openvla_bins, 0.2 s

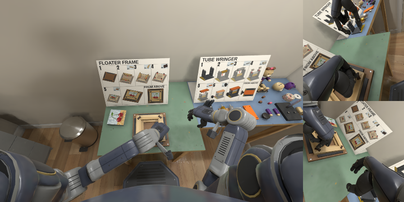R 230 111 636, 0 55 84, -61 -66 43, 38, tips 15 20 124, 24 73 125, 7 73 125, -10 40 66, -21 39 59. L 55 194 655, 0 55 84, -63 65 -43, 0, tips 21 -45 80, 17 -48 124, 6 -43 74, -10 -40 66, -22 -39 60. Base. Camera 710, 0 -55 -84

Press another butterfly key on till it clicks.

128 128 128 128 128 128 101 128 128 128 128 128 128 128 128 128 128 128 128 128 128 128 128 130 131 128 128 128 0 128 128 128 128 128 128 128 128 128 128 128 128 128 128 128 128 128 128
